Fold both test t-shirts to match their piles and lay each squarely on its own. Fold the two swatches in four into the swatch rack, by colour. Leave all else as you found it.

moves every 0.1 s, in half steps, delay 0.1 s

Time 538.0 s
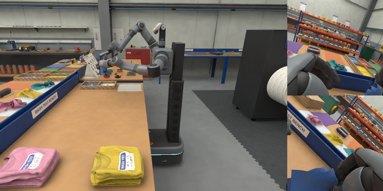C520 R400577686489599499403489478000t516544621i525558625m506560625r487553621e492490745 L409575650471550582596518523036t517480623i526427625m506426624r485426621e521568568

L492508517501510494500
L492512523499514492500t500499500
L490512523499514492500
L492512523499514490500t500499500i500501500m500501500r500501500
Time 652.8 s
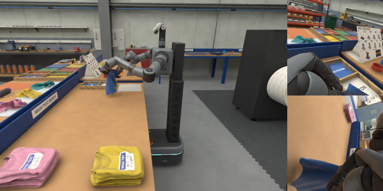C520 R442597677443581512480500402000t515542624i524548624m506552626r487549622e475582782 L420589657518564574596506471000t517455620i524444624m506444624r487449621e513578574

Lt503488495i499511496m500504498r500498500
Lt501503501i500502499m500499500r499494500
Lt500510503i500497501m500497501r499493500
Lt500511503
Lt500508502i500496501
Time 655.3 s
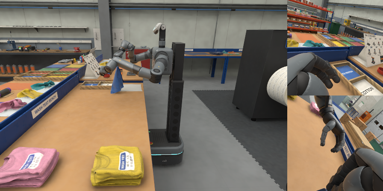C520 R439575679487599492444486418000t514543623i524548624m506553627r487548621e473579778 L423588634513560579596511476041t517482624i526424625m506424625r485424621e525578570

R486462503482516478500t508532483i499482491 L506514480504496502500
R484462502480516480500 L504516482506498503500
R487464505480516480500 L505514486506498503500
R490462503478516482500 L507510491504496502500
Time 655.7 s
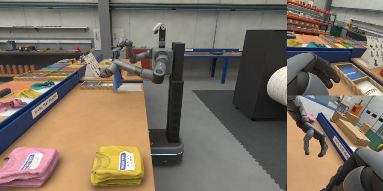C520 R436565679502598478432485428000t513544623i523547624m506554627r487548621e471579776 L424591629509558581597514479041t517482624i526424625m506424625r485424621e530580569

R490464501475518484500 L509510493502496502500i500501500m500501500r500501500
R490466499475518486500 L507510491504496502500
R490466497475516488500 L507512491504496500500t500499500
R489468493475516488500 L507514493504494500500
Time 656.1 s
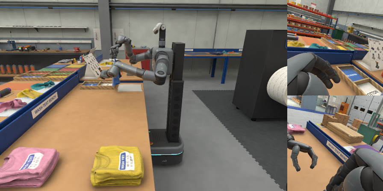C520 R434557679510591460421483441000t513544623i523546624m506554627r487548621e472580775 L425593627506556583597516482041t517482624i526425625m506425625r485424621e533582569

R489468491475516488500 L507510495504494502500
R489466489473516487500 L508510497504496502500
R489470489475516488500 L508510497504496500500
R491478491481512490500 L504508498502496500500
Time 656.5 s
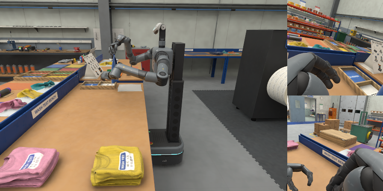C520 R431550677513581442413481454000t512545623i523546623m506555627r487548621e472583773 L426596626502553585597518487040t517481624i526425625m506425625r485425621e537583570

R494486495489508493500 L502506498
R498492500494504497500
R500498500498502500500
hold
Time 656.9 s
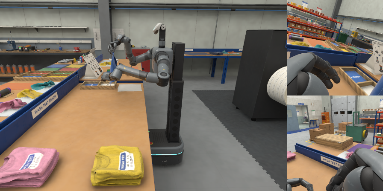C520 R430546675513574434409482462000t512545623i523546623m506555627r487548621e472584771 L427597626500553585598518488040t517481624i526425625m506425625r485425621e538584570

hold
hold
hold
hold
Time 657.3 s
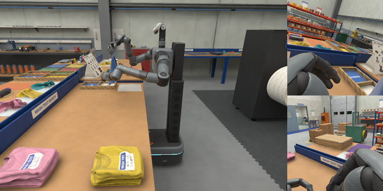C520 R430546675513574434409482462000t512545623i523546623m506555627r487548621e472585771 L427597626500553585598518488040t517481624i526425625m506425625r485425621e538584570

hold
hold
hold
hold
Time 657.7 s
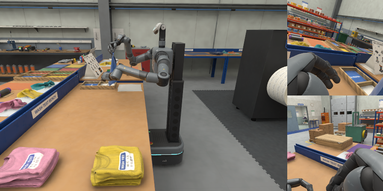C520 R430546675513574434409482462000t512545623i523546623m506555627r487548621e472585771 L427597626500553585598518488040t517481624i526425625m506425625r485425621e538584570

hold
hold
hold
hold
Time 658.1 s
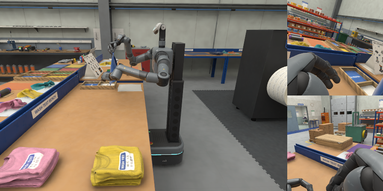C520 R430546675513574434409482462000t512545623i523546623m506555627r487548621e472585771 L427597626500553585598518488040t517481624i526425625m506425625r485425621e538584570

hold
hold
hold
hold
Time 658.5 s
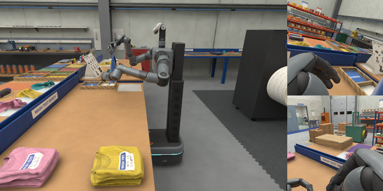C520 R430546675513574434409482462000t512545623i523546623m506555627r487548621e472584771 L427597626500553585598518488040t517481624i526425625m506425625r485425621e538584570

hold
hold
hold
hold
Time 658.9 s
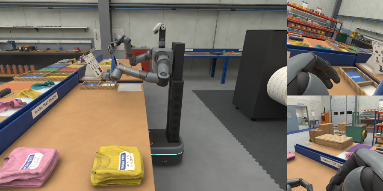C520 R430546675513574434409482462000t512545623i523546623m506555627r487548621e472584771 L427597626500553585598518488040t517481624i526425625m506425625r485425621e538584570

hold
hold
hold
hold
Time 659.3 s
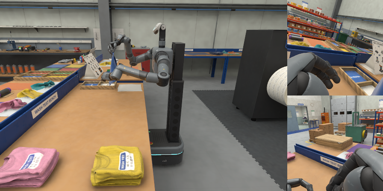C520 R430546675513574434409482462000t512545623i523546623m506555627r487548621e472584771 L427597626500553585598518488040t517481624i526425625m506425625r485425621e538584570

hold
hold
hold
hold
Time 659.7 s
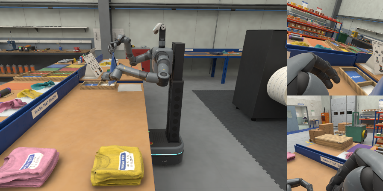C520 R430546675513574434409482462000t512545623i523546623m506555627r487548621e472584771 L427597626500553585598518488040t517481624i526425625m506425625r485425621e538584570

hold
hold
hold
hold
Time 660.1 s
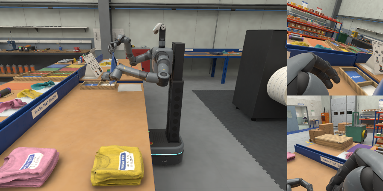C520 R430546675513574434409482462000t512545623i523546623m506555627r487548621e472584771 L427597626500553585598518488040t517481624i526425625m506425625r485425621e538584570

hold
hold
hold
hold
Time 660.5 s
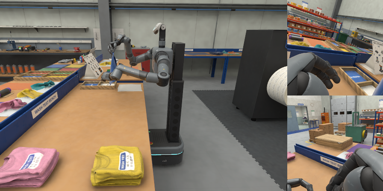C520 R430546675513574434409482462000t512545623i523546623m506555627r487548621e472584771 L427597626500553585598518488040t517481624i526425625m506425625r485425621e538584570

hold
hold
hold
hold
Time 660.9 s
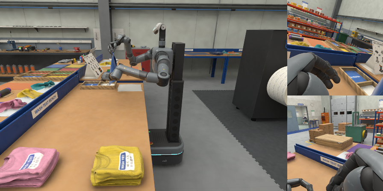C520 R430546675513574434409482462000t512545623i523546623m506555627r487548621e472584771 L427597626500553585598518488040t517481624i526425625m506425625r485425621e538584570

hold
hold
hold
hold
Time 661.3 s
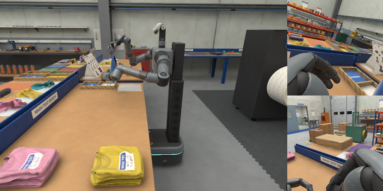C520 R430546675513574434409482462000t512545623i523546623m506555627r487548621e472584771 L427597626500553585598518488040t517481624i526425625m506425625r485425621e538584570

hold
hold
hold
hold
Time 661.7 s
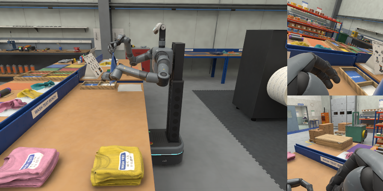C520 R430546675513574434409482462000t512545623i523546623m506555627r487548621e472584771 L427597626500553585598518488040t517481624i526425625m506425625r485425621e538584570

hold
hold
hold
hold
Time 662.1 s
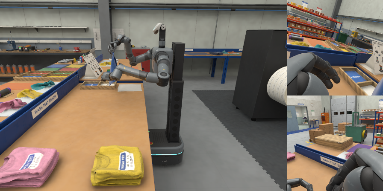C520 R430546675513574434409482462000t512545623i523546623m506555627r487548621e472584771 L427597626500553585598518488040t517481624i526425625m506425625r485425621e538584570

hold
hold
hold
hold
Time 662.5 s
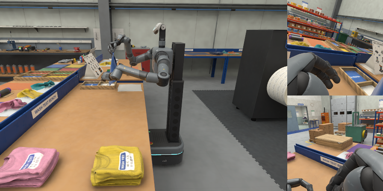C520 R430546675513574434409482462000t512545623i523546623m506555627r487548621e472584771 L427597626500553585598518488040t517481624i526425625m506425625r485425621e538584570

L501500510500506500500m500501500r500501500
L500502520500512498500t500499500i500501500
L499504530501518494500
L500506538499522492500r500501500
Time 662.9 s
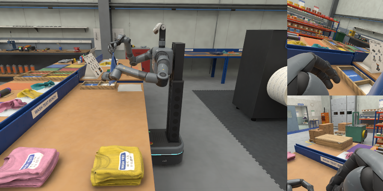C520 R430546675513574434409482462000t512545623i523546623m506555627r487548621e472584771 L427597628504552585597517484039t517481624i526425625m506426625r485425621e536585570

L502506542499526494500t500499500i500501500m500501500
L502506540499526494500r500501500
L502504536499526492500t500495499i500503499r500501500
L503504534499526492500t500498500i500502500m500501500r500501500
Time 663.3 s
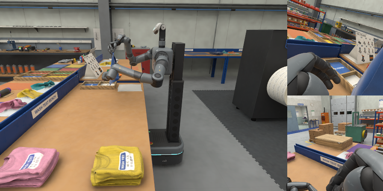C520 R430546675513574434409482462000t512545623i523546623m506555627r487548621e472584771 L428599636523552582593512467037t517480624i526426625m506426625r485426621e527587573

L505506533499524494500t500497500i500503500r500501500
L507504531499524494500t500501500i500500501m500501500r500501500
L507504531499522494500m500501500
L507506529499518494500t500501500i500499500
